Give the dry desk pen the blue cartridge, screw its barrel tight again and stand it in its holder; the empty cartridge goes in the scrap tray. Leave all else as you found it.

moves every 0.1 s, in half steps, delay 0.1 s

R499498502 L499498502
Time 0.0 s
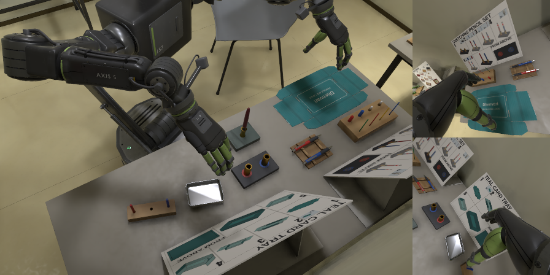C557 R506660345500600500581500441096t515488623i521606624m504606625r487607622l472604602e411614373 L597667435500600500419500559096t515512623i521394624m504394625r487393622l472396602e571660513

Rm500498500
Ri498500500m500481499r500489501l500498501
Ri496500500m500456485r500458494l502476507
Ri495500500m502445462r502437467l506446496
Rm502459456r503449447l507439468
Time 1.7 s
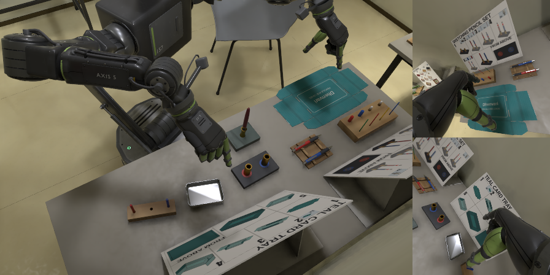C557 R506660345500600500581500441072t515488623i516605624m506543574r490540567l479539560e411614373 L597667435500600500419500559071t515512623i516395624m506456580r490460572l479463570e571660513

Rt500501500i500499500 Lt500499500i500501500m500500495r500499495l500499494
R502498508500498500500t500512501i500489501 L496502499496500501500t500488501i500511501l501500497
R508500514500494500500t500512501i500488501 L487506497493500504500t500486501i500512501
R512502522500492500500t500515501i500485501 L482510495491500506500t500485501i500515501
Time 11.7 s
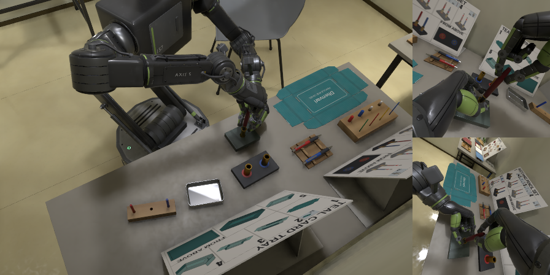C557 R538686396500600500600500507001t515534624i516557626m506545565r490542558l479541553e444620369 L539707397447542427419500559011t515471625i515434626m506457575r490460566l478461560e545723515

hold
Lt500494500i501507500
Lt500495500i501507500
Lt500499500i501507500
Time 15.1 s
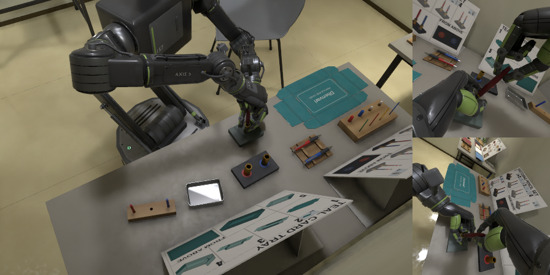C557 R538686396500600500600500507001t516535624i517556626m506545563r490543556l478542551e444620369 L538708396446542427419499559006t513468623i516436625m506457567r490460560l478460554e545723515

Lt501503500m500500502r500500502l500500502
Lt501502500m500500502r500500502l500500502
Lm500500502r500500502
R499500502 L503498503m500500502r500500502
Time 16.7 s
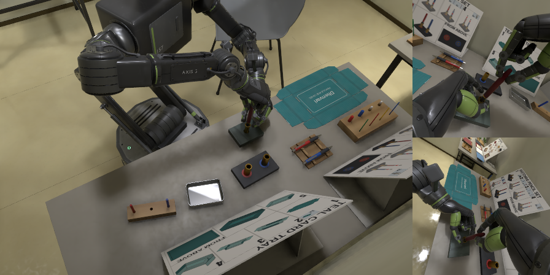C557 R541686400500600500600500507001t515534624i516556626m506545563r490543556l478542551e448621369 L542708401446542427419499559013t515472624i516433625m507456574r490460566l478461559e547721520

Rr500500501l501499501
hold
hold
R500496500 Lt500497500i499503500
L500500500
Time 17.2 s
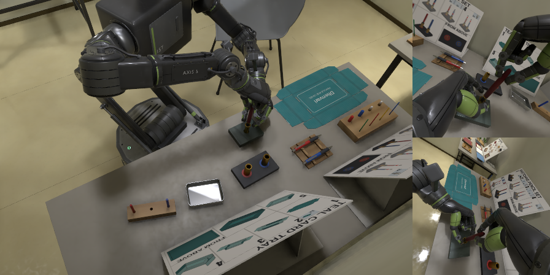C557 R541687401500600500600500507001t515535624i516557626m506544565r490543558l479541552e448622369 L543708402446542427419499559013t515472624i516433625m507456574r490460566l478461559e547721521

R499496502 Li500503500
R497494503 L498502501t500497499i500502499m500500499
Lt501490498i502509498m500500497r500500498l501500499
Lt500498500i500502500m499500500r500501500l501500500
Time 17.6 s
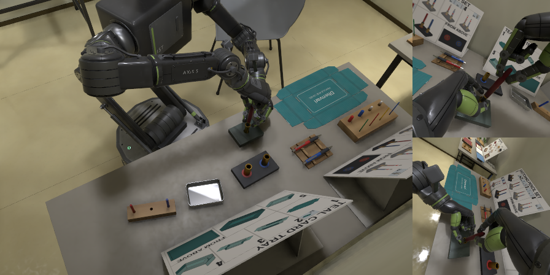C557 R541686401500600500600500507001t515535624i516557626m506544565r490543558l479541552e448622369 L543708402446542427419499559008t515469624i515437625m507456574r490460566l478461559e547721521

Lt501493498i501507498m500500498r500500498l500500499
Lt501488496i501511496m500500497r500500497l500500497
Lt500504501i500500501m500500501r500500501l500500501
Lt500501500i500496501r500500502
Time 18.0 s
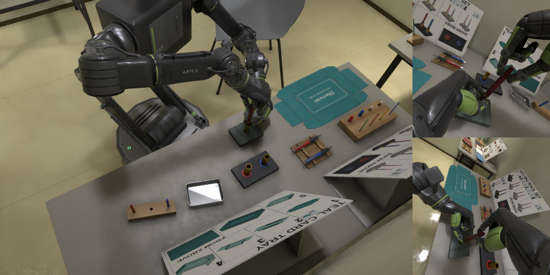C557 R541686401500600500600500507001t516535624i516557626m506544565r490543558l479541552e448622369 L542708402446542427419499559000t516464623i516443623m506456571r490460564l479461558e547721521

Lt501493498i501503499m500500501r500499500l500500501
Lt501483495i502514495m500500497r500500497l500500497
Lt501482494i502515494r500500497l501500497
Li502513495m500500497r500500497l501499497
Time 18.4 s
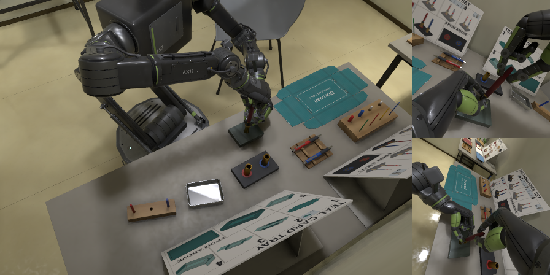C557 R541686401500600500600500507001t516535624i516557626m506544565r490543558l479541552e448622369 L542708402446542427419499559000t515464623i517444623m506456572r490460564l479461558e547721521

Li502513495m500500497r500500497l501499498
Lt502484494m500500497l500500498
Lt502483494m500500497r500499497l500500498
Lm500500497l500500498
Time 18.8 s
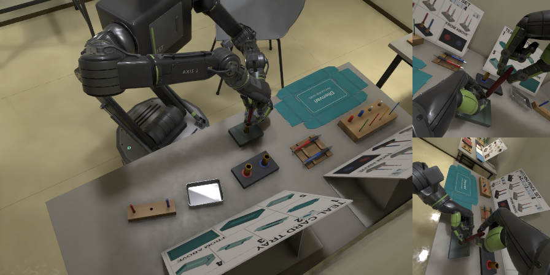C557 R541686401500600500600500507001t516535624i516557626m506544565r490543558l479541552e448622369 L543708402446542427419499559000t515463623i516445624m506456568r490460560l479460554e547721521

Lt502487496i502509497m500500497r500499498l500499498
hold
Lm500499499r499499499l500499499
hold
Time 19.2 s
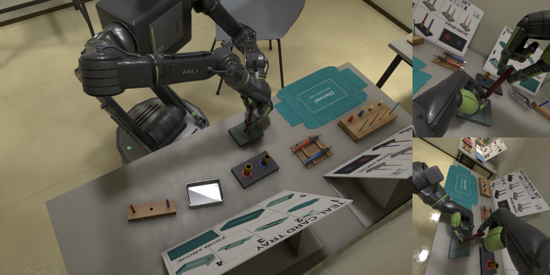C557 R541686401500600500600500507001t516535624i516557626m506544565r490543558l479541552e448622369 L543708402446542427419499559000t515462623i517444624m506456565r490459558l479459552e547721521

Li501511496
hold
hold
Li502510496m500500499r500499499
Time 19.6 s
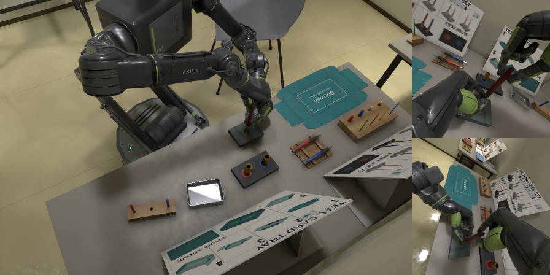C557 R541686401500600500600500507001t516535624i516557626m506544565r490543558l479541552e448622369 L543708402446542427419499559000t515462623i517445624m507455564r490458557l478459552e547721521

hold
Ll500499499
Lt501490497i501508497
Lt500496499i500503499l501500500
Lt500501500i500499500l500501501
Lt500503500i500497500
hold
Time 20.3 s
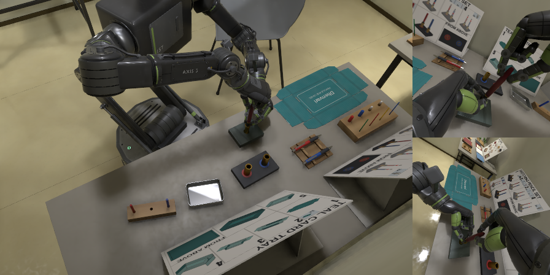C557 R541686401500600500600500507001t516535624i516557626m506544565r490543558l479541552e448622369 L543708402446542427419499559000t515463624i516444624m507455564r490457556l478459551e547721521

Lt500501500
hold
L498498499
Li500501500
